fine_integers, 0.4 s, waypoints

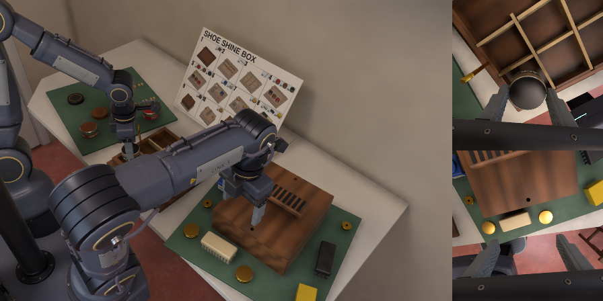R 332 -333 1124, 0 0 -100, -10 -100 0, 80. L 356 108 981, 0 0 -100, -61 -79 0, 53. Base. Camera -108 -627 1825, 55 44 -71, 66 -75 5
33238,-33318,112387,-31349,1545,29,8000,35581,10798,98057,29693,-10202,-60,5253,0,0,0

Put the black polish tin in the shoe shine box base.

33243,-33298,112395,-31354,1546,31,8000,35778,10703,96214,29768,-10127,-55,4275,35,1,0
